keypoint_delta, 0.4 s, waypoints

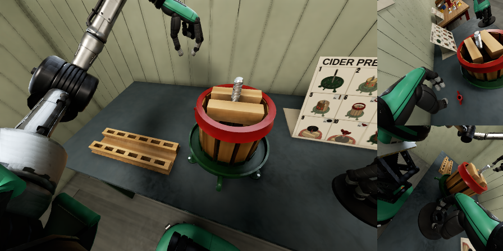R 328 297 66, 0 100 0, -91 0 41, 31, tips 16 22 124, 24 68 125, 6 68 125, -10 43 56, -22 42 51. L -14 147 473, 0 100 0, -100 0 -3, 26, tips 14 -22 124, 24 -62 125, 7 -62 125, -10 -42 56, -21 -41 51. Base. Camera 468, -7 74 67, 100 9 0

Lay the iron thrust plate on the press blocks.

R472438531484501502513501493t503534487i497482494m499484493r500499500l501500500 L499500500497500500506500500t500500500i500499500m500500500r500500500l500500500 B500500500
